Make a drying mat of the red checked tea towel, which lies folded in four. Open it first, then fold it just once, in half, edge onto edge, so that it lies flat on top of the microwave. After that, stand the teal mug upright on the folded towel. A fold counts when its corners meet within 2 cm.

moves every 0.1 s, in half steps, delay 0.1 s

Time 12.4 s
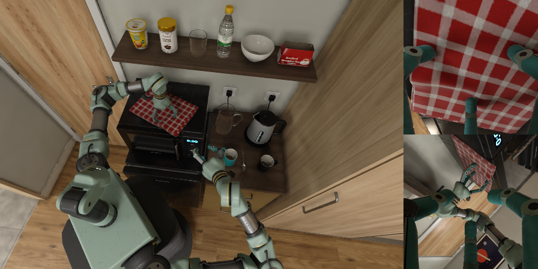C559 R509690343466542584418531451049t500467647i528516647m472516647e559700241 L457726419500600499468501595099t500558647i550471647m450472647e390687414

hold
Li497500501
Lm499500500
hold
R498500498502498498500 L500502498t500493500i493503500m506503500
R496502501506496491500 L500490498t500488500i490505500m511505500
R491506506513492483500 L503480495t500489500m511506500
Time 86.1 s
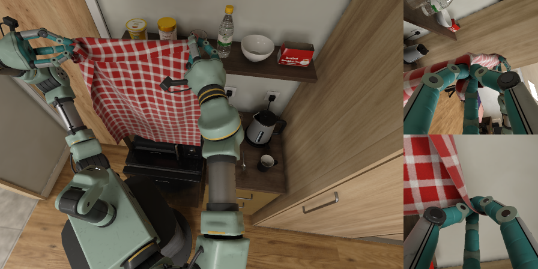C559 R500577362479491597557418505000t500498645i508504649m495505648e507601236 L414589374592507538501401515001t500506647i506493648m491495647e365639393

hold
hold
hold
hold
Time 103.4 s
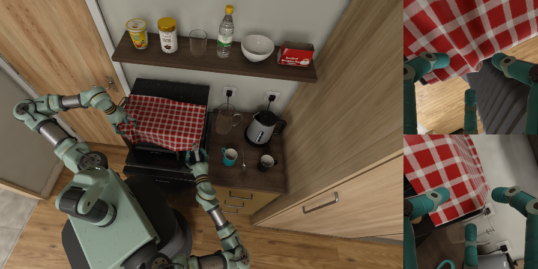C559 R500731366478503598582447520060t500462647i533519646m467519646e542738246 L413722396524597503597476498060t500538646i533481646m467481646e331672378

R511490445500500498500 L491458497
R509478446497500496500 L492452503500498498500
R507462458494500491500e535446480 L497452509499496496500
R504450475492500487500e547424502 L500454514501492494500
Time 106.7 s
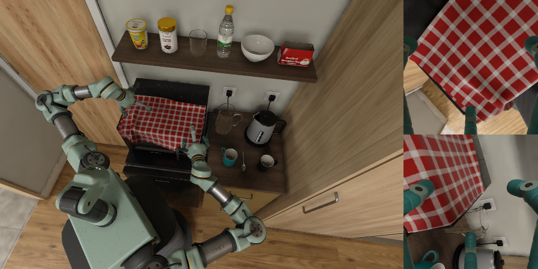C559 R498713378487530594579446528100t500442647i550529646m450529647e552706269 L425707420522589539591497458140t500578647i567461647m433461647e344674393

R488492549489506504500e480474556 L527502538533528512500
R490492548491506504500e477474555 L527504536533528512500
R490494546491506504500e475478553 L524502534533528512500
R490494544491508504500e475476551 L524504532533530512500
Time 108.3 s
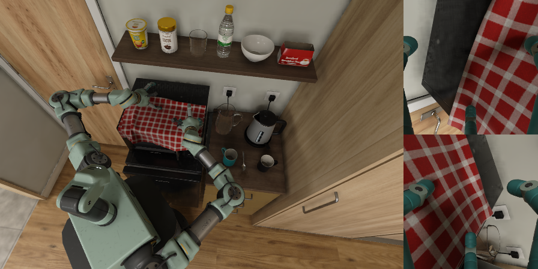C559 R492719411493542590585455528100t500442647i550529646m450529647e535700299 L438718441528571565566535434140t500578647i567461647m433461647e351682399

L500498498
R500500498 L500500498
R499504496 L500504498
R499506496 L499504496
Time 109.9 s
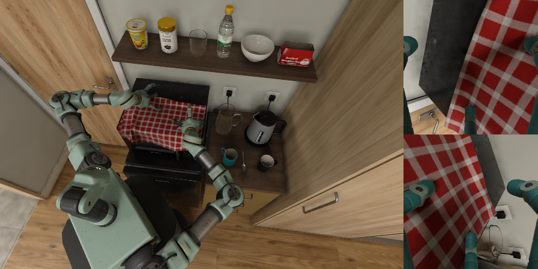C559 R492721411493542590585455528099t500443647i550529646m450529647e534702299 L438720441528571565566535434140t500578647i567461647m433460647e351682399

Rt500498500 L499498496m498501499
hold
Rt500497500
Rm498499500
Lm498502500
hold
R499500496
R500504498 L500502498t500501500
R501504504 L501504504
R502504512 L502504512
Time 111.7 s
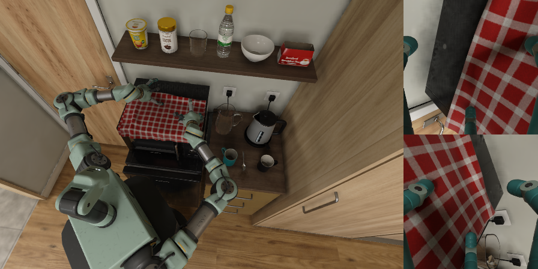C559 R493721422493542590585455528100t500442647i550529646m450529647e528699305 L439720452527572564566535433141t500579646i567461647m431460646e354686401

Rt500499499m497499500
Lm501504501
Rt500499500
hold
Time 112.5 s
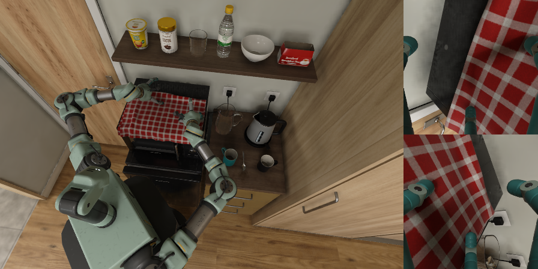C559 R493721423493542590585455528100t500442646i550529646m450529647e528699306 L439720452527572564566535433141t500578647i567461647m431460646e355686401

hold
Rm496499500
hold
Lt500498500
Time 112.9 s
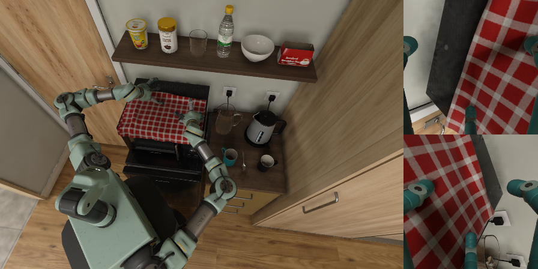C559 R493721423493542590585455528100t500442647i550529646m450529647e528699306 L439720452527572564566535434140t500578646i567461647m432461646e354686401

hold
Rt500499501m496498500
Lm501505501
Lt500498501
hold
Rt500498500
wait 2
R502504512t500498499 L504502511
R504504522 L504502524t500499501
R505504538m496499500 L507502539
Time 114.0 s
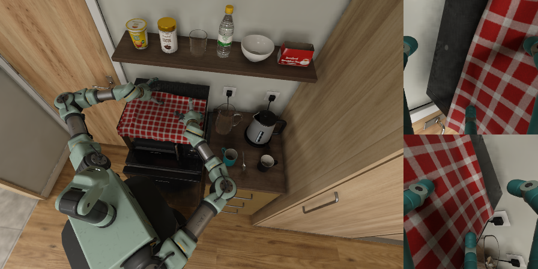C559 R494721423493542590585455528100t500442647i550529646m450529647e528699306 L439720453527572564566535433139t500577647i567461647m433461647e354686401

R506504546 L508502547
R507504552 L507502554t500499500
R507504554 L507504554
R507504552 L507502554m499502501
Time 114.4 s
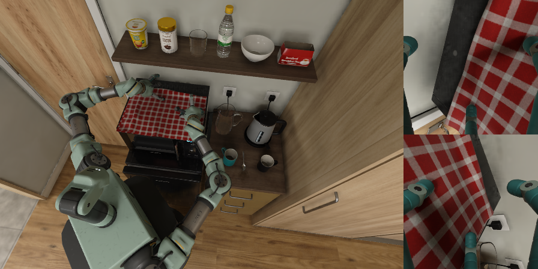C559 R495721431493542590585455528100t500442646i550529646m450529647e522697310 L440720461527572564566535433138t500577647i567461647m434463647e357689402

R507504550 L509502551
R506504544 L508502547t500500499m498501500
R506504535t500499501e449484531 L507504537
R504504522e463490521 L504504524t500501500
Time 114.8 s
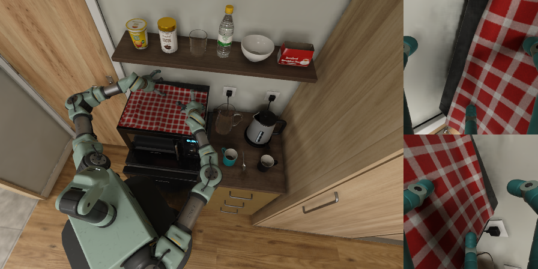C559 R496721439493542590585455528100t500442646i550529646m450529647e514694316 L441720469527572564566535434138t500577646i567461647m433462647e362692404

hold
Rt500498500
Lm499502500
hold
L500500500t500496500i496502500m503503500
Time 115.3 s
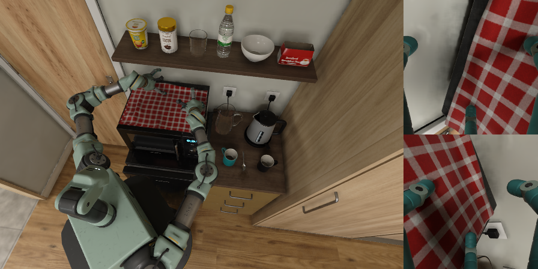C559 R496721441493542590585455528100t500442647i550529646m450529647e510692318 L442720471527571565566535434139t500578647i567461647m433461647e363693405

L499482496502500498500t500495500m508505500
Rm495498499 L496462487i496502500m504502500
L483448460498498490500t500497500i496502500m504502500
L468452433489496486500t500498500i496502500m503501500
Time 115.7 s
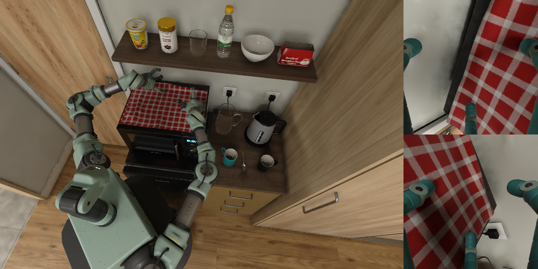C559 R496721442493542590585455528099t500443647i550529646m450529646e510692318 L441717470528571565566535434128t500573647i563464647m438465647e362692405

Rt500497499m495498500 L456464410484494480500t500498500i497502500
L451474405480494481500t500497500
L448480404480496481500t500496501i493504501m507504501
Rt500497500 L449484406478494480500t500482502i476514501m524514501e427418430
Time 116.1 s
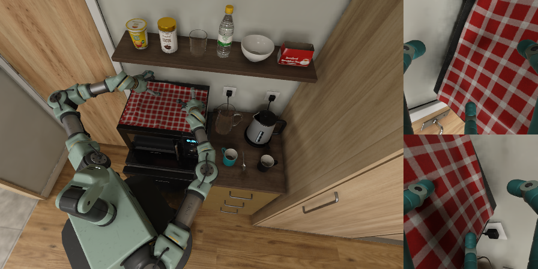C559 R496721442493542590585455528100t500442646i550529646m450529646e510692318 L434712456533573560572522434121t500569647i559466647m441466647e351681398

L454490411476492480500t500497500i496503500m504503500
L458496422473490483500t500504499i507496499m492496499
L468500443467486488500t500509498
L475502462462484491500
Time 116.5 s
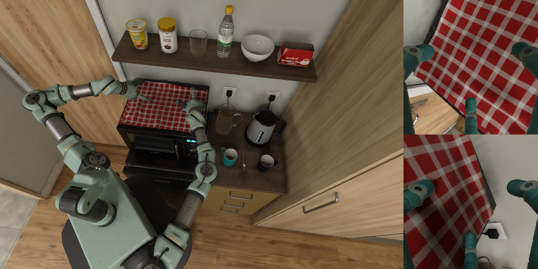C559 R496721442493542591585455527100t500442646i550529646m450529646e510692318 L425711440539578549577502436114t500567647i556468647m444468647e338667385

L483506471458480493500m497498499
Rm495498500 L483508475458480493500
L485510474460480495500
L483510475460480493500
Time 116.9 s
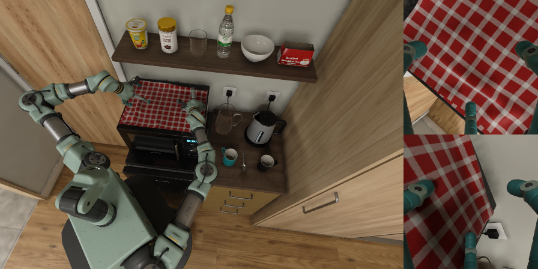C559 R496721442493542591585455528100t500442646i550529646m450529646e510692318 L423712436537586536583486446119t500568647i558467647m441466647e337666385

L483510475460478495500
L482510477458478493500
L482512477460478495500
Rt500497501m495499501 L482512477460480493500
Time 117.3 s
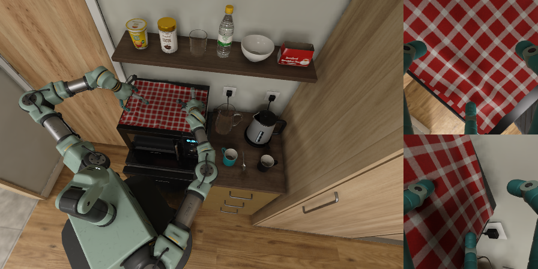C559 R496721442493542591585455528100t500442646i550529646m450529646e510692318 L420715432537591519588472462119t500568646i558466647m441466647e337667385

L481512475460480493500
L482510477460480493500
L484510480467484496500
Rm495499499 L489508484475488496500
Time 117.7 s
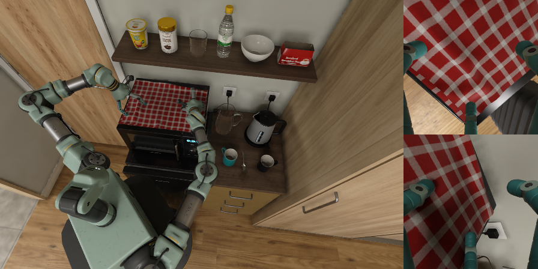C559 R496721442493542590585455527100t500442647i550529646m450529648e510692318 L417717428540592502590461481119t500568646i558466647m441466647e337667384

L494504489486492499500
hold
Rt500496499
hold
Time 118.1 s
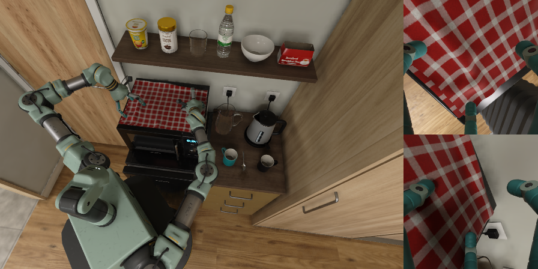C559 R496721442493542590585455528100t500442647i550529646m450529647e510692318 L416718426541591496591459489119t500568646i558466647m441466647e337667384

hold
L498506490
L499516484
L498522480
L497522484
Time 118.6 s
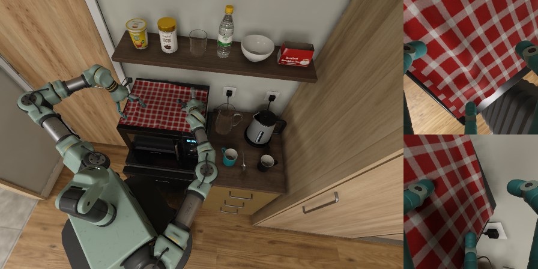C559 R496721442493542590585455527100t500442647i550529646m450529647e510692318 L415720425541591496591459489119t500568646i558466647m441466647e336667384

Rm494499499 L496516489
L497512494
L499508496
L500506498
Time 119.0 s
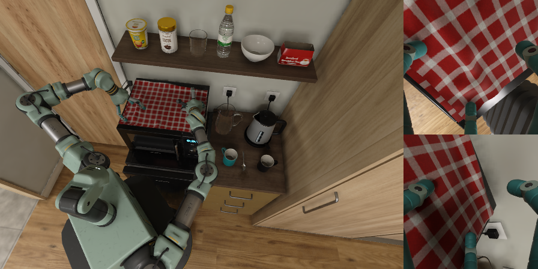C559 R496721442493542590585455528100t500442647i550529646m450529646e510692318 L415723423541591496591459488119t500568646i558466647m441466647e335666382

L495504497
L491504497
L489502498e495506497
L487502498m500497500
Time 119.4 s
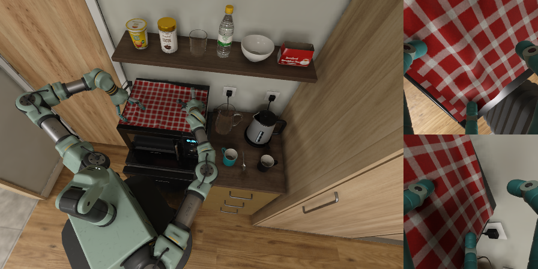C559 R496721442493542591585455528100t500442647i550529646m450529646e510692318 L414723423540591495591459489118t500568646i559467647m441469646e335666382

Rt500497500 L488502500i500498499m500496500
L488502500m500495500
hold
Li501497500m500494500
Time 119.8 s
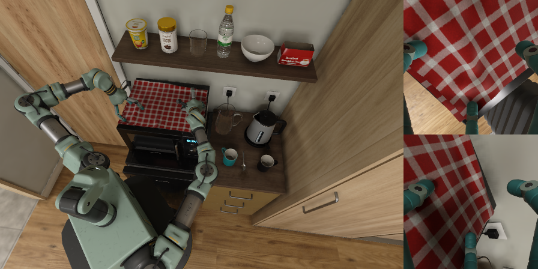C559 R496721442493542591585455528100t500442647i550529646m450529646e510692318 L412723424540591495591459489119t500568646i559467646m441469646e334666381

hold
Lm500493500
Rm495499500 Lm500493500
R501500492 L499498496m500493500
R502482479 L503476493502502500500m500493500
R507460460 L510450486502504500500m500493500
R519446425499498496500 L526436475504508501500
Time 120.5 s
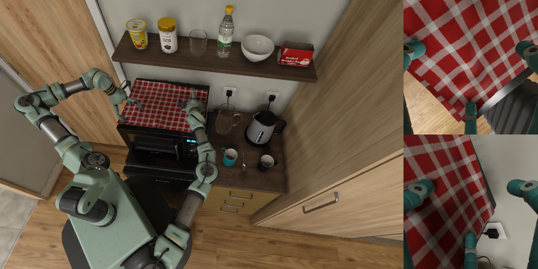C559 R496721441493542590585455528101t500441647i550529646m449529647e511692318 L412723424540591495591459489121t500568646i559465646m441465647e334666381

R532444393503496495500t500502500m501500500 L540440464507512503500i500501500m500503500
R541458367505494493500m504501500e623490403 L550456459509514505500m500505500
R546468360505494493500 L550468461509516505500
R547476362505494493500t500501500 L549478465509516505500
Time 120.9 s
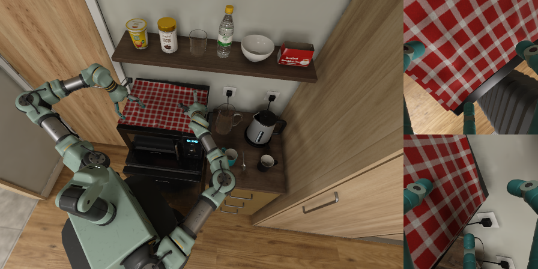C559 R501713427493541591583452528102t500441647i550529646m447528646e529689306 L418713419539592496590461482121t500568646i559465646m441464647e336665383

R545478364505494493500 L549482467509516505500
R545480364505492493500 L551484467511516502500
R545480364505492493500e574496379 L552482462511516504500
R547480362505492493500e565486377 L554482460511516504500
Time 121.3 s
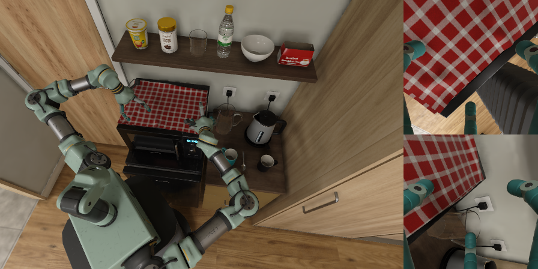C559 R509709403492539592580448529101t500442647i550529646m449529646e546690286 L426710414536593497589465471121t500568646i559465646m441466647e341669389

R547480362505494491500 L554482460509516505500e584598574
R549482361505494491500 L553486464509516505500e605616579
R549480365505494493500 L555486466509516505500
R555482373505494493500 L563488464509516506500
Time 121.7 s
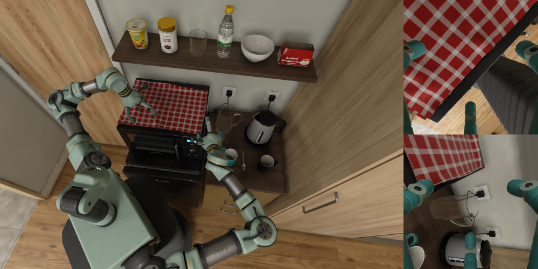C559 R517706380490537593576443530101t500442647i550529646m449529646e556688264 L436708408533594500587469461121t500568646i559465646m441466647e353682400

R558484380503494495500 L576490458510516508500
R562488392 L597492452508518511500e643504552
R564488403 L617496451508518513500e652476544
R568492413500498500500 L632500452507518515500e657458535
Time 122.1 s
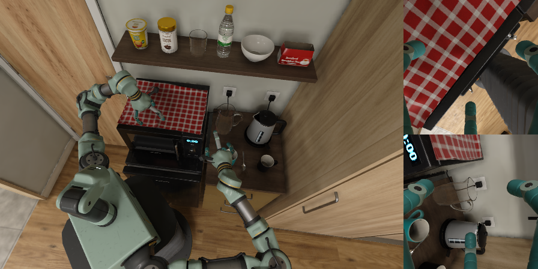C559 R527703360489535593573440531101t500442647i550529646m449529646e560685240 L448706402529596502584475451121t500568646i559465646m441466647e375691410

R571494418 L636502454509516515500
R572494422 L636504454509516515500
R570494423 L634506454506518513500
R564492428 L625504458506516513500
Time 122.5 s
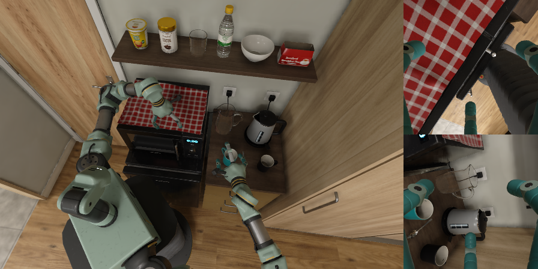C559 R539703345488535593573440532100t500442647i550529646m449529646e559678221 L471707394521598503580485442121t500568646i559465646m441466647e402684415

R561492434 L613504462506516511500e624454478
R558492437 L611504462508514511500
R559494433500500498500 L617504461506516511500
R562496428 L628506457506516513500e635456446
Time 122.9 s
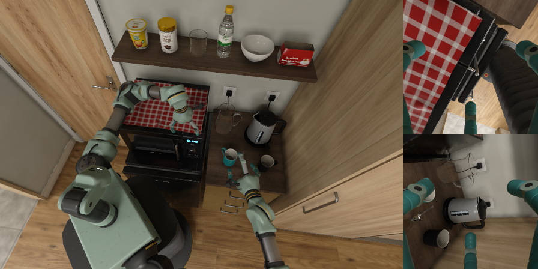C559 R550701334489535593574440531100t500442647i550529646m449529646e555674208 L492708387513599505575494434121t500568646i559465646m441466647e425677411

R568494425 L634508456506516513500
R566494427 L633516458508516513500
R563492432 L628534463508516511500
R555494442 L615558472505512507500
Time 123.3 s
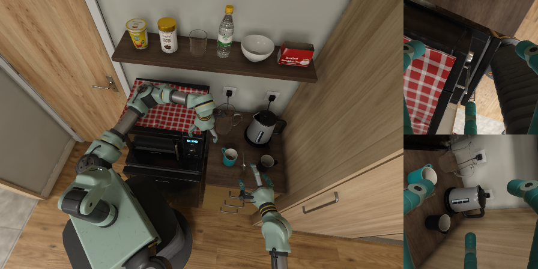C559 R562701321489535593573440532100t500442647i550529646m449529646e551682198 L515710380505600508568503427121t500568646i559465646m441466647e449670401

R545494454 L599586485
R538496463 L582606496
R531496470 L573616501
R532496472e500504498 L569620500e561586442
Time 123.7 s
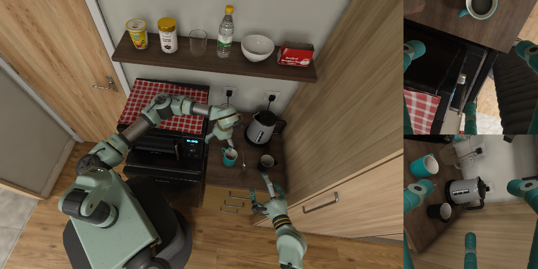C559 R572701312488535593573439532100t500442647i550529646m449529646e549685193 L533723376501599511564508424121t500568646i559465646m441466647e465675389

R530496474e500498500 L569622500
R528496475 L563614499
R521496480 L551592499
R512498486 L531562501
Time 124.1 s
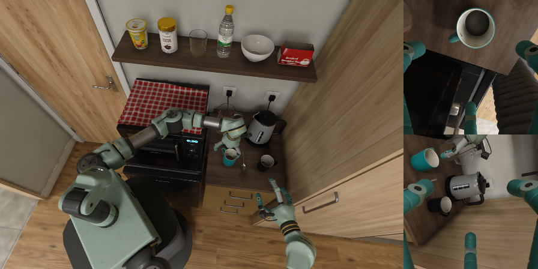C559 R577701307488535593573440532100t500442647i550529646m449529646e548685191 L546743376501599510564507424121t500568646i559465646m441466647e475688379

R503498493 L513532502
hold
hold
hold
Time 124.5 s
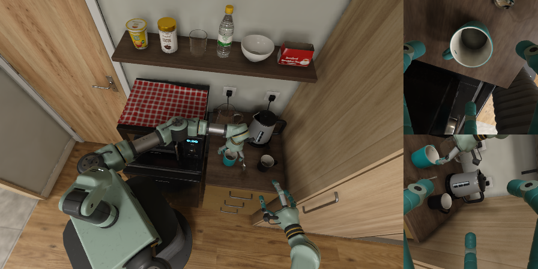C559 R580701305488535593573440532100t500442647i550529646m449529646e548685191 L551752376501599510564507424121t500568646i559465646m441466647e479692374

hold
L496498499
hold
R494498503 L494498501
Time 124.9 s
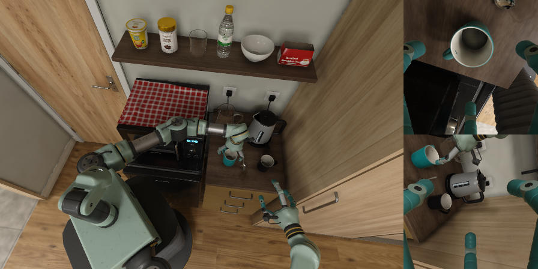C559 R580701305488535593573440532100t500442647i550529646m449529646e548685191 L551752376502599510564507424121t500568646i559465646m441466647e479692374

L492498501
hold
hold
hold
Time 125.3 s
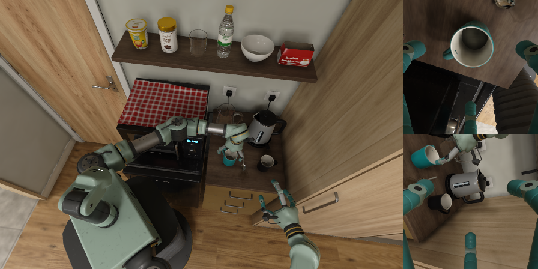C559 R579701306488535593573439532100t500442647i550529646m449529646e548685191 L551752376502599510564507424121t500568646i559465646m441466647e478693374

hold
L498512500
L503528504
L507550505
L509562505
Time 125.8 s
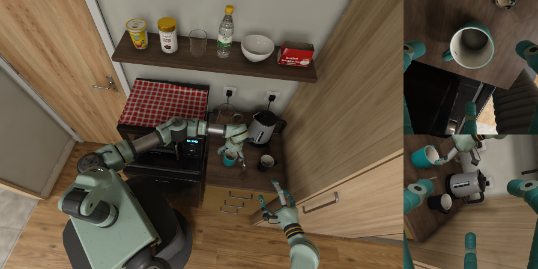C559 R579701306488535593573440532100t500442647i550529646m449529646e548685191 L551754376502599510564507424121t500568646i559465646m441466647e479694373

L507572503
L502574502
L498576500
L494572499
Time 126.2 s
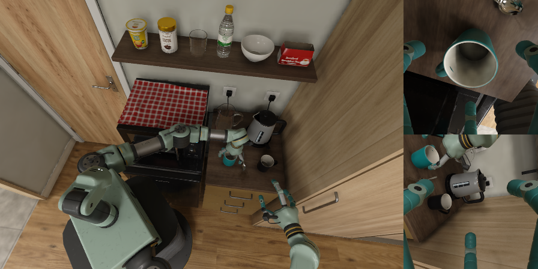C559 R579701306488535593573440532100t500442647i550529646m449529646e548685191 L553766377501599510564507424121t500568646i559465646m441466647e481700368

L494560499
L494544499
L494522499
hold
